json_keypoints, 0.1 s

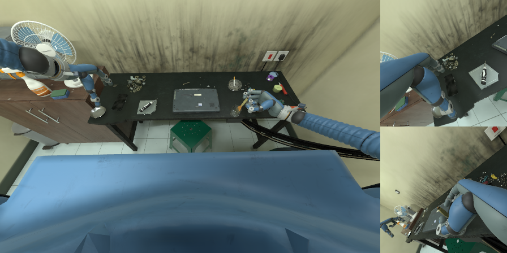R 633 -359 875, 0 99 -13, 100 0 -1, 23, tips 29 40 176, 31 109 179, 10 70 119, -18 65 106. L 652 499 956, 0 0 -100, -100 0 0, 146, tips 26 11 198, 42 -161 200, 11 -161 200, -18 -64 106. Camera 88 -2 1487, 51 -1 -86, -2 -100 0
{"right": {"points": [633.6, -477.9, 890.6, 611.4, -359.1, 874.8, 654.6, -359.0, 874.2], "thumb": [29.2, 40.2, 176.4], "index": [30.7, 109.1, 178.8], "middle": [10.3, 69.6, 119.4], "ring": [-18.5, 64.6, 106.5]}, "left": {"points": [652.0, 499.7, 1076.1, 568.8, 499.6, 956.3, 734.6, 499.1, 955.9], "thumb": [26.3, 10.6, 198.3], "index": [42.2, -161.1, 200.0], "middle": [10.9, -160.9, 199.8], "ring": [-18.4, -64.5, 106.0]}}

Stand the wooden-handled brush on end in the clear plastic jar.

{"right": {"points": [634.4, -495.1, 899.5, 612.0, -376.5, 881.7, 655.5, -376.4, 881.1], "thumb": [29.3, 40.3, 176.4], "index": [30.7, 109.0, 178.7], "middle": [10.3, 69.7, 119.6], "ring": [-18.5, 64.6, 106.6]}, "left": {"points": [652.0, 500.1, 1076.0, 568.9, 499.9, 956.3, 734.5, 499.4, 955.8], "thumb": [26.4, 10.4, 198.4], "middle": [10.9, -161.1, 199.8], "ring": [-18.3, -64.5, 106.1]}}
